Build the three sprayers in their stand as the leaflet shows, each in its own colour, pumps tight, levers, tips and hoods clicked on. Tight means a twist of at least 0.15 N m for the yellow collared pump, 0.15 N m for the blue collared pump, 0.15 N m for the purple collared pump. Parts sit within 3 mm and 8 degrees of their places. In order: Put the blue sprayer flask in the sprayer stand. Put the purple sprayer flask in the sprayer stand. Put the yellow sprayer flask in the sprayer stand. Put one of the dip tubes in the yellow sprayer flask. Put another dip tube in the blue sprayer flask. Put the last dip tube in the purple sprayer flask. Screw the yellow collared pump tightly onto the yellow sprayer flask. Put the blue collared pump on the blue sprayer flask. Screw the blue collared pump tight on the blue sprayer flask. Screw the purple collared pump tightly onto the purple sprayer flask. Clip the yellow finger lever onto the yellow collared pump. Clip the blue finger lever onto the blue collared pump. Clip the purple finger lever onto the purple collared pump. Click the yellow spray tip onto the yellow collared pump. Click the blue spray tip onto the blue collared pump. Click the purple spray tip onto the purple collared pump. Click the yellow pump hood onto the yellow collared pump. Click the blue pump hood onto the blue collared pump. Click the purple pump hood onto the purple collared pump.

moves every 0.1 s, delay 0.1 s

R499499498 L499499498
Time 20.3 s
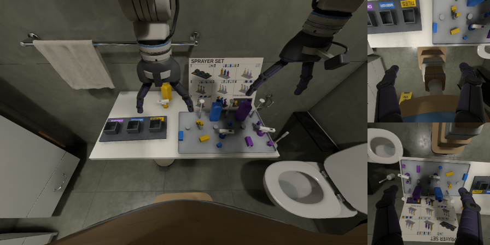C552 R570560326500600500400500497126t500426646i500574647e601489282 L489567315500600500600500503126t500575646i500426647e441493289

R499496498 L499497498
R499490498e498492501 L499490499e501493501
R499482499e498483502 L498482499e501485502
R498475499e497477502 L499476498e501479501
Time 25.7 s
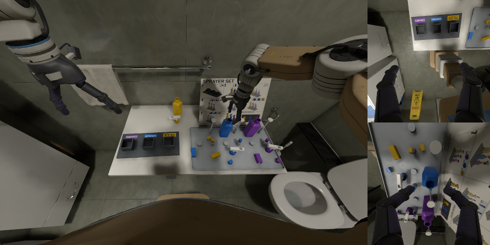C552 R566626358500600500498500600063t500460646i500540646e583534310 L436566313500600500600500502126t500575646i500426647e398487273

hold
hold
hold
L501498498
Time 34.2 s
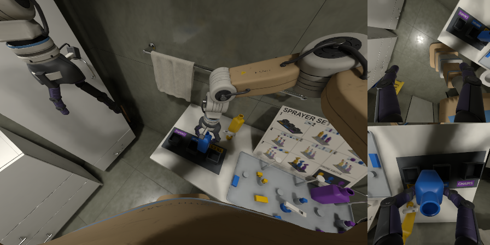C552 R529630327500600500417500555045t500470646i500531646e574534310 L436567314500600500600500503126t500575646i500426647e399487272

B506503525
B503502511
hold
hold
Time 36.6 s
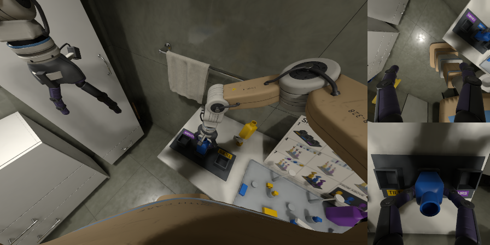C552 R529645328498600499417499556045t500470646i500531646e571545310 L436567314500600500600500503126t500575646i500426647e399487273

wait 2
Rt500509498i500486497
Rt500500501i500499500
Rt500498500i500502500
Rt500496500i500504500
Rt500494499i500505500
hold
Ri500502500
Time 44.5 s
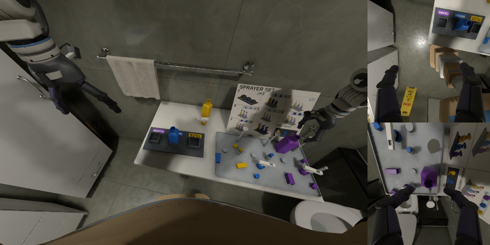C552 R645626331500600500521500598063t500460646i500540646e629536283 L435566314500600500600500503126t500575646i500426647e398487273

R499524498
R499525499
R499525499
R499525498
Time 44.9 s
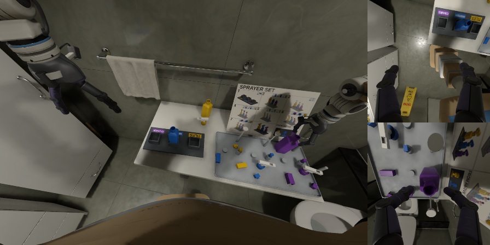C552 R645636331500600500521500598063t500460646i500540646e627541285 L435566314500600500600500503126t500575646i500426647e398487273

R499522498
R499517498
R498509499
hold
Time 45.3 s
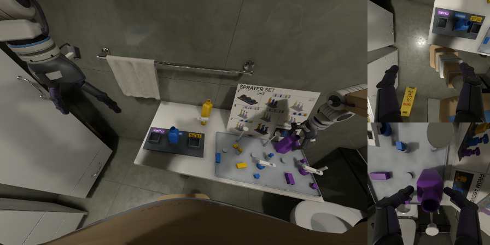C552 R645646331500600500521500598063t500460646i500540646e625548287 L435566314500600500600500503126t500575646i500426647e398487273

hold
Rt500505500i500495500
hold
Rt500505500i500495500
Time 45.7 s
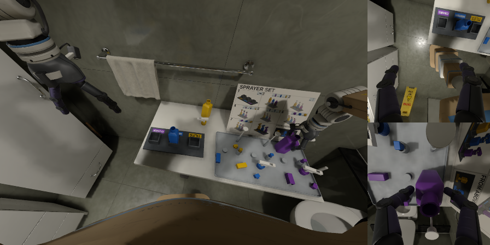C552 R645647331500600500521500598059t500462646i500538646e625549287 L435566314500600500600500503126t500575646i500426647e398487273

Rt500505500i500495500
Ri500495500
Rt500504500i500495500
Rt500500501i500499500
Rt500507499i500490498
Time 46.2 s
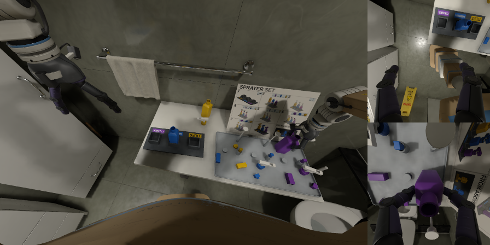C552 R645647331500600500521500598048t500468646i500532646e625549287 L435566314500600500600500503126t500575646i500426647e398487273

R499498498t500514497i500480495
Rt500518494i500474492
Rt500517495
Rt500519495i500473492
Rt500518495
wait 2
R496487496
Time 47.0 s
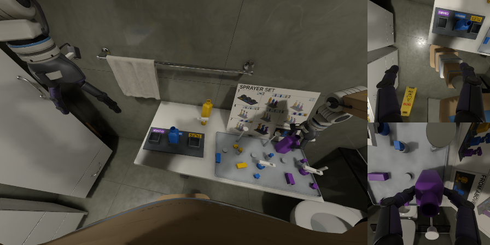C552 R645647331500600500521500598045t500470646i500531646e625549287 L435566314500600500600500503126t500575646i500426647e398487273

R493476494500499499500
R484468487500496499500
R473464479500493500500
R462462475500490501500
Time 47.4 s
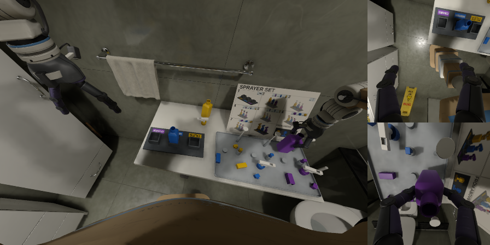C552 R641637327501600500518499598045t500470646i500531646e630542281 L435566314500600500600500503126t500575646i500426647e398487272

R455464476499489501500
R449469480499487500500
R446473485499485500500e497487503
R444475494499484501500e488481517
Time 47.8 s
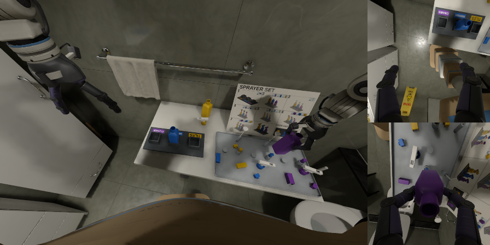C552 R621624319501600501500499600045t500470646i500531646e636536271 L435566314500600500600500503126t500575646i500426647e398487273

R443476504498485501500e481478528
R445477513498485501500e471475536
R447477521499485501500e467478537
R454479525500487501500e465483534
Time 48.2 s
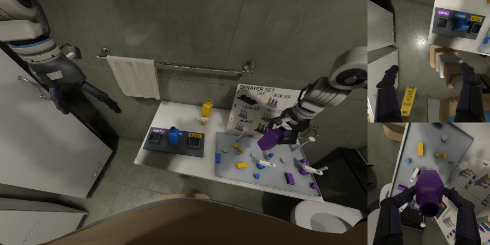C552 R599614323501600501477500597045t500470646i500531646e630527281 L435566314500600500600500503126t500575646i500426647e399487273

R462483525500489501500
R471487522500492500500
R482491515500495500500e478492515
R491495507e487494508
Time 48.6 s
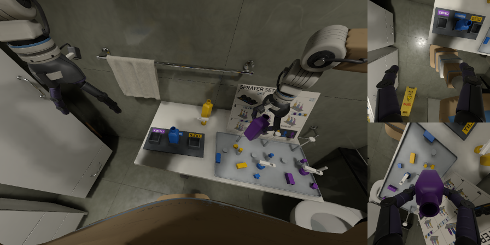C552 R584608333501600500463500593045t500470646i500531646e617521292 L436566314500600500600500503126t500575646i500426647e399487273

hold
hold
hold
hold
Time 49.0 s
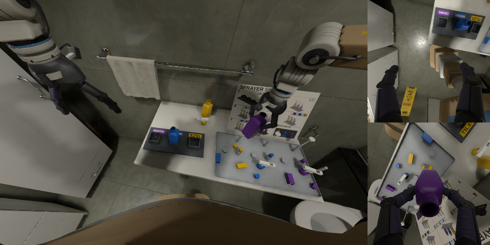C552 R583608334500600500462500593045t500470646i500531646e614519294 L436566314500600500600500503126t500575646i500426647e399487273

R499498499
R500498499
hold
R500498499
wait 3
B502502508
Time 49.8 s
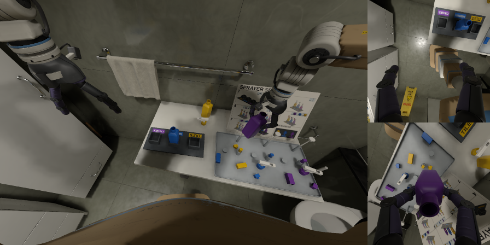C552 R583608335500600500462500593045t500470646i500531646e614519294 L436566314500600500600500503126t500575646i500426647e399487273

B506505523
B510509539
B513512552
B516515562
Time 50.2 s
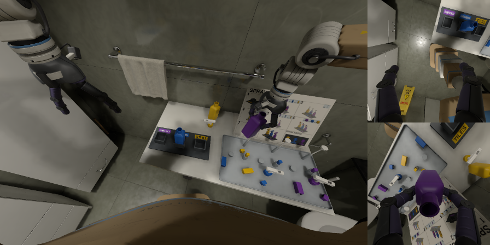C552 R583608335500600501462500593045t500470646i500531646e614519292 L435566315500600500600500503126t500575646i500426647e399487275

B517517568
B517517570
B517516567
B515514559
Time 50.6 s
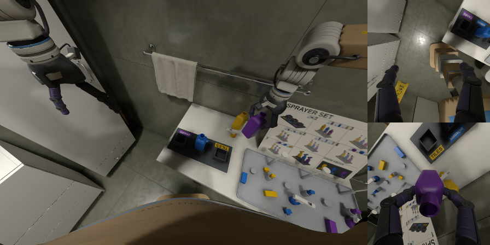C552 R583607334500600500462500593045t500470646i500531646e616519290 L436567314500600500600500503126t500575646i500426647e401487274

B512512550
B508508534
B505504518
R502499498
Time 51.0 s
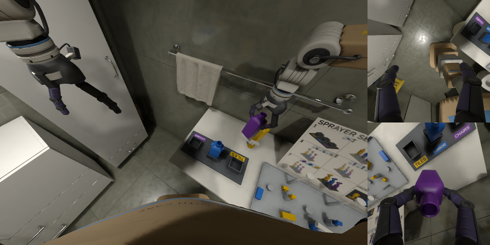C552 R583607334501600500462500593045t500470646i500531646e615519292 L436567314500600500600500503126t500575646i500426647e400487272

hold
hold
hold
hold
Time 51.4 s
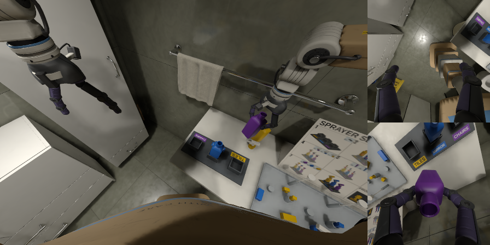C552 R583608335500600501462500593045t500470646i500531646e614519294 L435566314500600500600500503126t500575646i500426647e398487273

hold
hold
hold
R491502503500497500500
R480506508500494500500
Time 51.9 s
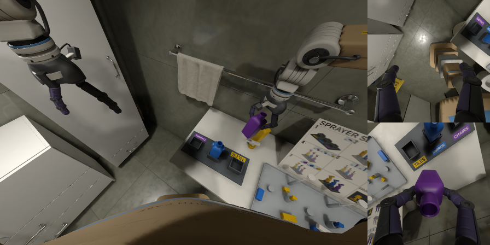C552 R583608335500600500462500593045t500470646i500531646e614519294 L436567314500600500600500503126t500575646i500426647e399487273

R467511512500491500500
R458514514500489500500
R451517514500487500500
R447519511500485500500
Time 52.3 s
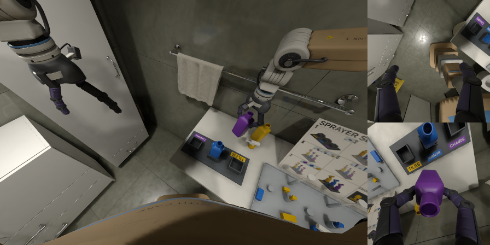C552 R571612340500600500451500587045t500470646i500531646e603522302 L436566314500600500600500503126t500575646i500426647e399487273

R444520506500484501500e449513517
R443520501501484501500e448514513
R445519497501484501500e451514508
R446519492501485501500
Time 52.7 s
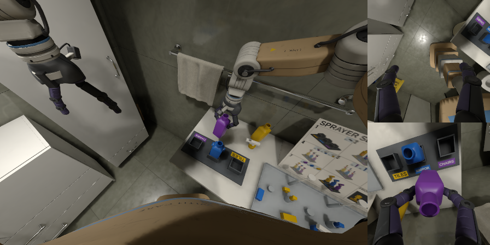C552 R548622343500600499433501574045t500470646i500531646e582528309 L436567314500600500600500503126t500575646i500426647e399487272

R451518489500487501500
R458514487500488501500
R468512488501490500500
R479507491501494500500
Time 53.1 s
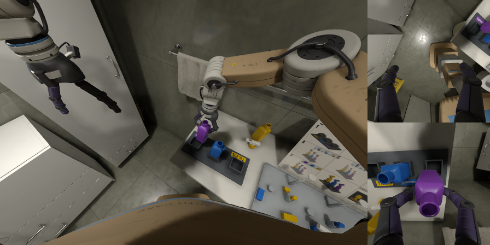C552 R526629340500600498419501559045t500470646i500531646e564533310 L436566314500600500600500503126t500575646i500426647e399487272

R491503494
R498500497500499501500
hold
hold
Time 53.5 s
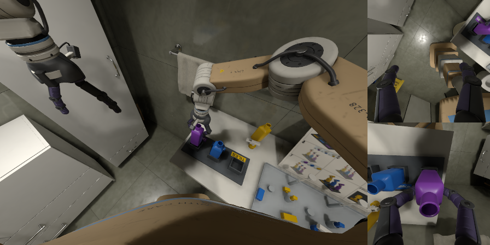C552 R521631338500600499416501554045t500470646i500531646e559535309 L436566314500600500600500503126t500575646i500426647e399487272

hold
hold
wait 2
R503499499
hold
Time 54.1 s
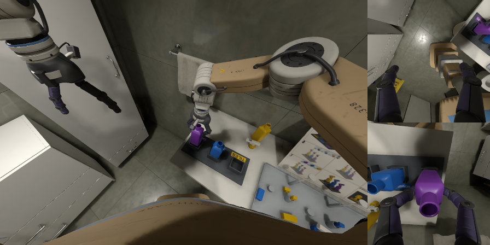C552 R521631338500600499416500554045t500470646i500531646e560535309 L436566314500600500600500503126t500575646i500426647e399487272

hold
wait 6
R501502499
R501506499501501500500
R502509499
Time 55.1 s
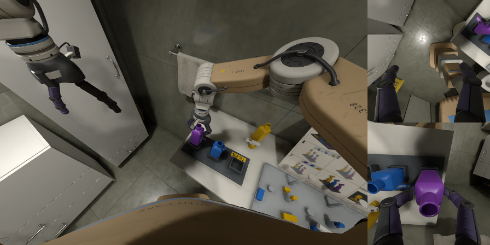C552 R521632338500600499416500554045t500470646i500531646e560536309 L436566314500600500600500503126t500575646i500426647e399487272

R502510499
R501514499500500500500
R501518498
R501519499
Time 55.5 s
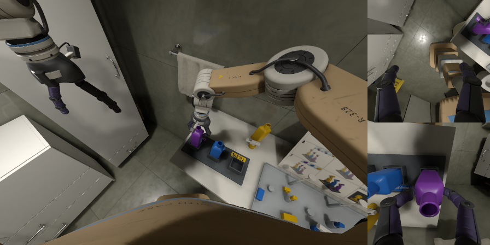C552 R521637338500600499416500555045t500470646i500531646e558540309 L436566314500600500600500503126t500575646i500426647e399487272

R501519499
R501511498
hold
hold
